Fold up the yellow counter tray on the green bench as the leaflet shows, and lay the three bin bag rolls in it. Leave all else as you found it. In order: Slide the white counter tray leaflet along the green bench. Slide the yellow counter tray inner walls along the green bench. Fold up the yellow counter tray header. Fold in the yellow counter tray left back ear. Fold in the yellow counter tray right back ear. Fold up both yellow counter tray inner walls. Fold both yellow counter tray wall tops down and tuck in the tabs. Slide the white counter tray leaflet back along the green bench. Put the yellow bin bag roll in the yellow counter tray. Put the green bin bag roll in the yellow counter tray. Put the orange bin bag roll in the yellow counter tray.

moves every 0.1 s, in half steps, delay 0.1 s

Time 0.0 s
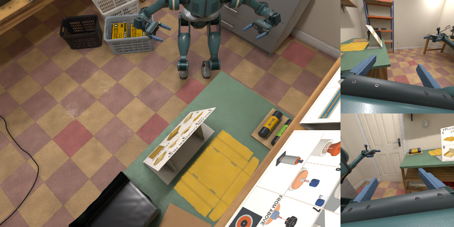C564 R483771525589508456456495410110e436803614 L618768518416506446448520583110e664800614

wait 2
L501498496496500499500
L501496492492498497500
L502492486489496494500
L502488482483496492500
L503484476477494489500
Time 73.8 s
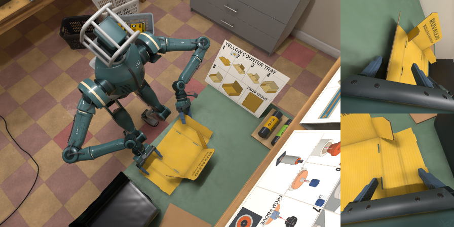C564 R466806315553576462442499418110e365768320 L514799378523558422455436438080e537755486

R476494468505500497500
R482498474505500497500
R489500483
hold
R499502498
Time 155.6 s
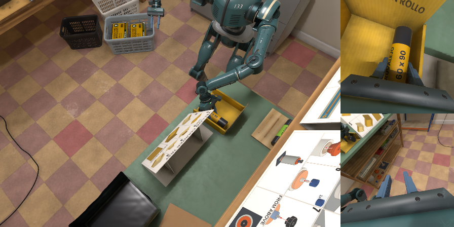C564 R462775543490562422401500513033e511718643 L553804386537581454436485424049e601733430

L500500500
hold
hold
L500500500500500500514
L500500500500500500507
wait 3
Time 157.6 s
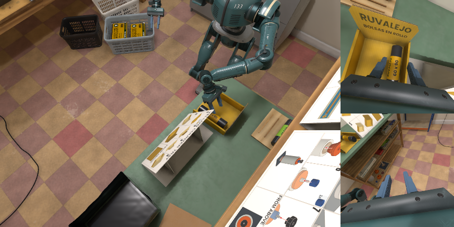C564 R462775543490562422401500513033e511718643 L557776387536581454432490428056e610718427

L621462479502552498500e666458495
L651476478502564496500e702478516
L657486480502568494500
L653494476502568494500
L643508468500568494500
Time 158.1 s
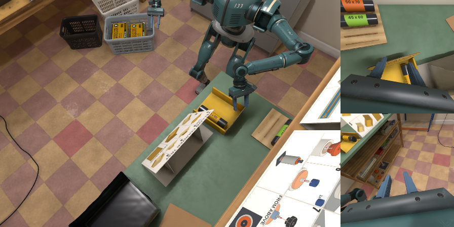C564 R462775543490562422401500513033e511718643 L589765381512581443405492470056e655711429

L631518462500568494500
L619526457500564494500
L607532457498558496500
L599538455498554496500
L597544453498550494500
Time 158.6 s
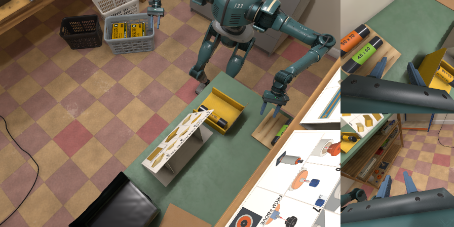C564 R462775543490561422401500513033e511718643 L623771372480581445404496529056e689722452

L593550455498546494500
L581556456498540496500
L569558460498534498500
L549548469498522498500
L527532481498512498500
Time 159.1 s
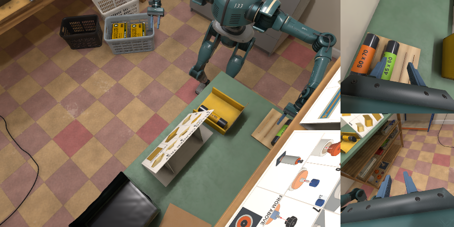C564 R462775543490562422401500513033e511718643 L646784360463582456423499563056e690723453

L510516490498506498500
hold
hold
L500502502500500500514
L504524500
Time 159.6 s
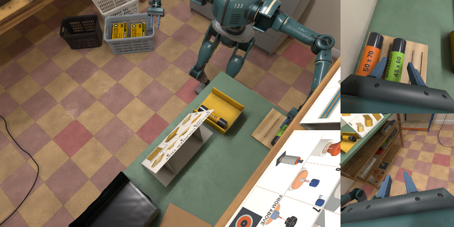C564 R462775543490562422401500513033e511718643 L650789357461582457426501568056e688723451

L508548500
L508554500
L504544500
L502534500
L502528500
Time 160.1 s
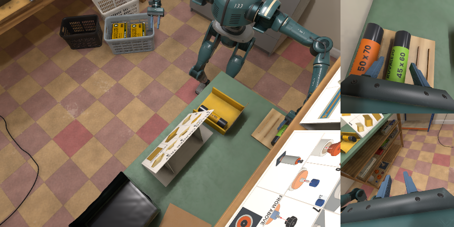C564 R462775543490562422401500513033e511718643 L651799357461582457426501568070e685724448

L502516500
hold
hold
hold
L500500500500500500460
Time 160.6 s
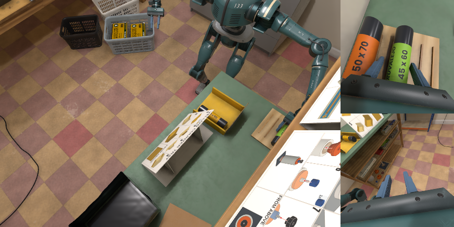C564 R462775543490562422401500513033e511718643 L651803357461582457426501568070e684724447

L500500500500500500460
L500498500500500500460
L500500500500500500460
L504500498500500500460
L502502498500500500490
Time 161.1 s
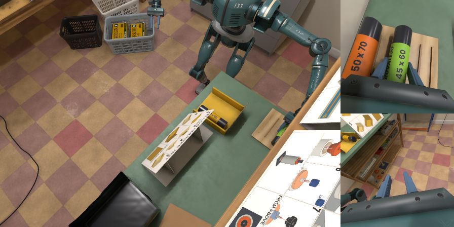C564 R462775544490562422401500513033e511718643 L651802357461582457427500568049e684724447

L502502498500500500490
L502502498498500500490
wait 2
L502500498500500500500
L502486498
L502468498
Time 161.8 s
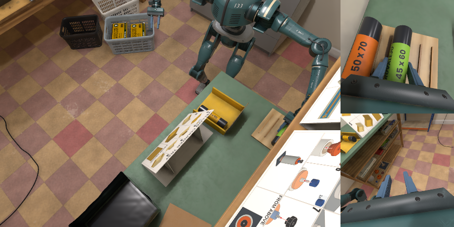C564 R462775543490562422401500513033e511718643 L651802357461582457427500568049e684724447

L496442502
L490420510500496500500
L475404523500488500500
L463402537498478500500
L451414549498466500500e529508543
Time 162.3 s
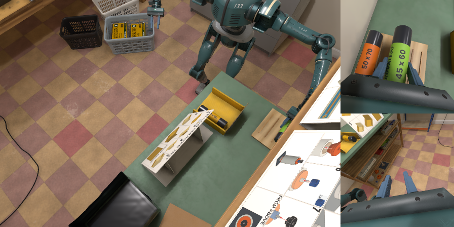C564 R462775543490562422401500513033e511718643 L649786360463582456424501565049e690723453

L442430556498458498500e517512530
L438440560498454498500
L430450564500448498500
L422464568500442498500
L408472571500436498500
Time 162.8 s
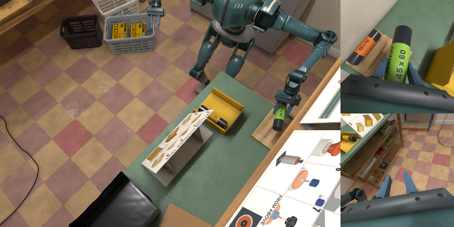C564 R462775543490562422401500513033e511718643 L634768375485582444405504530049e694724459

L398482573500430498500
L386488573502426496500e373456384
L376496569502428496500e333454385
L368504562502432494500e311462405
L364512558504436496500e300460434
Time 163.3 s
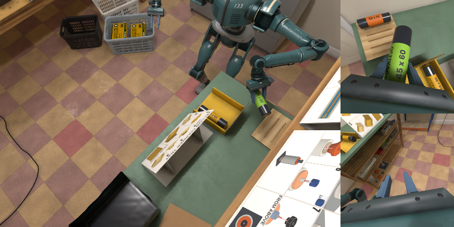C564 R462775543490562422401500513033e511717643 L606762393524581447406505467049e668715434

L370514554504442496500e311448469
L393516543502454498500e342450496
L419526530500468500500e384470509
L443550518500478502500e418506506
L460566513500488502500e440528502
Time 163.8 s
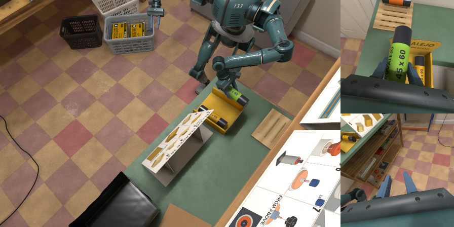C564 R462775543490562422401500513033e511718643 L576767405548581466432510427049e623704427

L478560507500494500500e464530501
L490542504e482524500
L498520500
hold
hold
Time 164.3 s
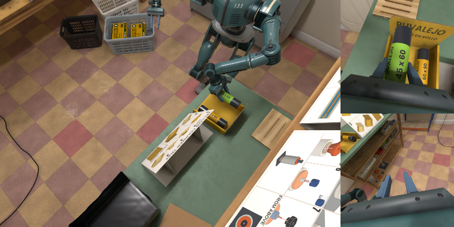C564 R462775543490562422401500513033e511717643 L570780407550581469437509423049e613710427

hold
L500544502502500498500
L502586502504500496500
L502596502506500496500
L500578502504500498500
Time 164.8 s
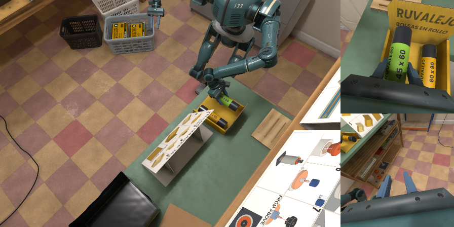C564 R462775543490562422401500513033e511717643 L570792407551581471437512423049e611715427

L500556502502500498500
L500538500
L500524500
L500516502
L500506500
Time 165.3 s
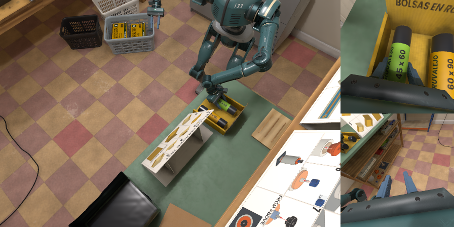C564 R462775543490562422401500513033e511717643 L570804407552581472437514423049e608724427

hold
hold
L500502500500500500515
L500502500500500500507
hold
hold
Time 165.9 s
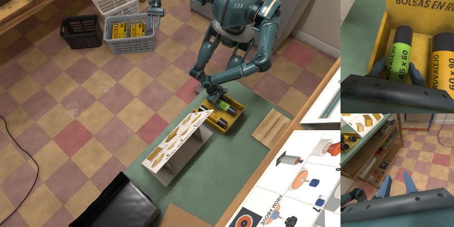C564 R462775543490562422401500513033e511717643 L570805407552581472437514423057e607725428

hold
hold
hold
hold
L500488500
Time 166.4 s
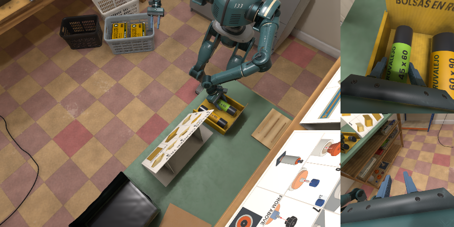C564 R462775543490562422401500513033e511717643 L570805407552581472437514423056e607725428

L500466500
L498442496498500502500
L494424492494500506500
L496406490494502506500
L506388494498506502500e534434499
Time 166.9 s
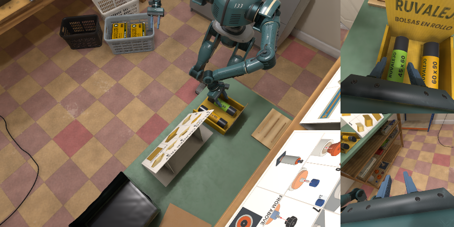C564 R462775543490562422401500513033e511717643 L570791406550581470437510423056e610718427

L524390497502512498500e544430501
L544408495502522496500e566444500
L577434482504534494500e598462499
L611458461504546494500e638474506
L636474442504556492500e673490521
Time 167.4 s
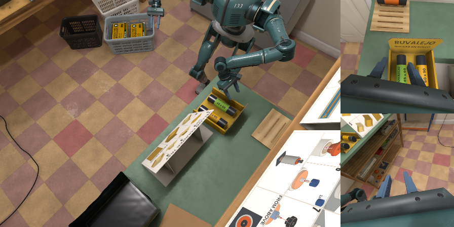C564 R462775543490562422401500513033e511718643 L582767403544581461422513439056e627703426

L648484430504562492500e691516541
L650492422504566492500e690546563
L640502422502566492500e672574581
L634510418500566490500
L629520410498566490500
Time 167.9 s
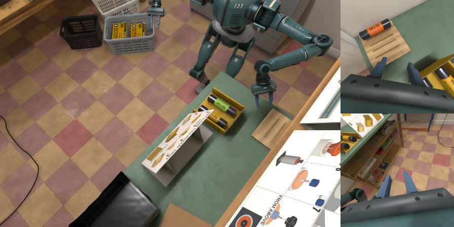C564 R462775543490561422401500513033e511718643 L620765384520580444402519493056e675711440

L625532407498566490500
L612538411496562490500
L600542415496554492500
L588548420496548494500
L574554430496540496500
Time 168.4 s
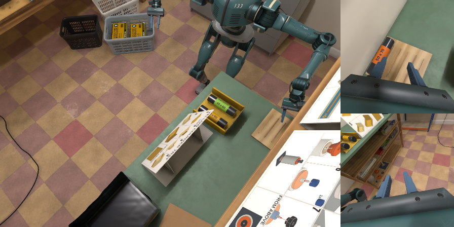C564 R462775543490562422401500513033e511718643 L650774360493579439415527545056e693725457

L560558440496534496500
L545552449496526496500
L529538463496516498500
L515524476498508498500
L504512490
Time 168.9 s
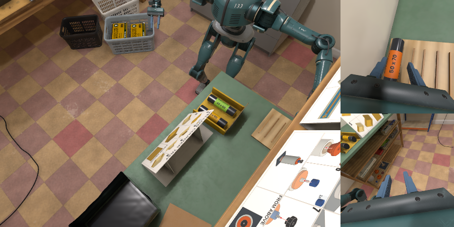C564 R462775543490562422401500513033e511718643 L663787347480578440429531564056e688723451

L500502496
hold
hold
L502504498500500500507
L506510494500498500500
L510526492
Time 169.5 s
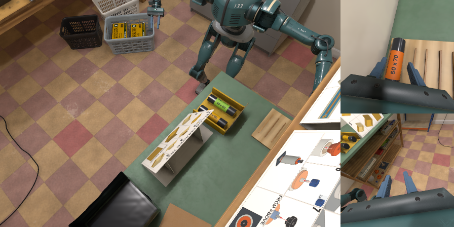C564 R462775543490562422401500513033e511718643 L663788346480578440430531564060e687722449

L510540490
L510544490
Re500500502 L510540490e482514484
L508532492
L508528496
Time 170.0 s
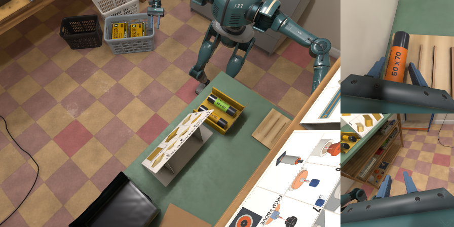C564 R462775543490562422401500513033e511718643 L666798344481578440429531563063e682723445

L504514496
hold
hold
hold
L500500500500500500460
L500500500500500500460
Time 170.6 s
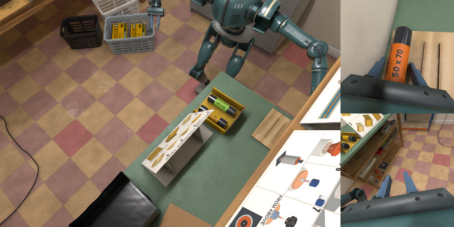C564 R462775543490562422401500513033e511718643 L667801343481578440429531563063e680725443

L500500500500500500460
L502500500500500500460
L502500500500500500490
L502500500500500500490
L502500500500500500490
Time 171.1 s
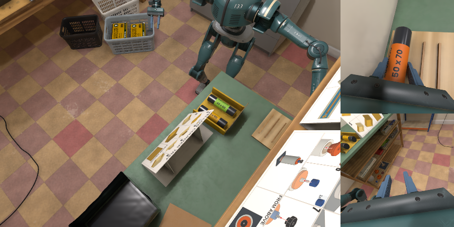C564 R462775543490562422401500513033e511718643 L667801343480578440429531564049e680725443

hold
L500500500
hold
L498496502
L496486504
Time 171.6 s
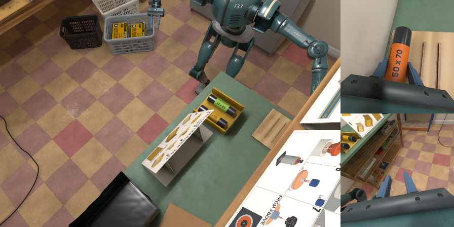C564 R462775543490562422401500513033e511718643 L667801343480578440429531563049e680725443

L492464506
L488440508500498500500
L486420510500496502500
L484410512500492502500
L469414523502482504500
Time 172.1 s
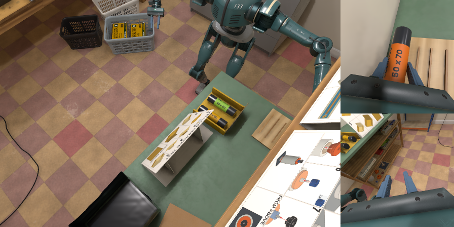C564 R462775543490562422401500513033e511718643 L665790345481578440428531563049e686723448

L447422543504470506500
L428428556504462506500
L412438566504456508500
L398450571504450510500
L390462573502442510500
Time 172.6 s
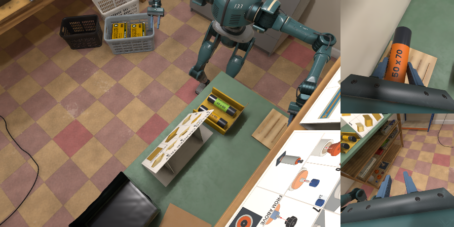C564 R462775543490562422401500513033e511718643 L650770357495579439412525540049e691724455

L384470575502438510500
L378478573502436512500
L376486569502438512500
L370496564502442512500e382458421
L362502560500444512500e362458426
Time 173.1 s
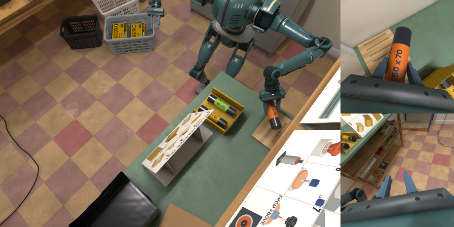C564 R462775543490562422401500513033e511718643 L620761375520580444402515486049e676716440

L358504554498446510500e346470438
L355508552496448510500e337484453
L359510548494452510500e341498472
L371510542494458510500e352490492
L395516533496466508500e376480507
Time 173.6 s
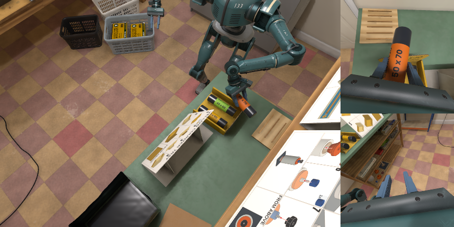C564 R462775543490562422401500513033e511717643 L583763390538581456420505440049e636710425

L419522524496474506500
L442542516496482504500
L458564511496488502500
L474562507498494502500
L488546504
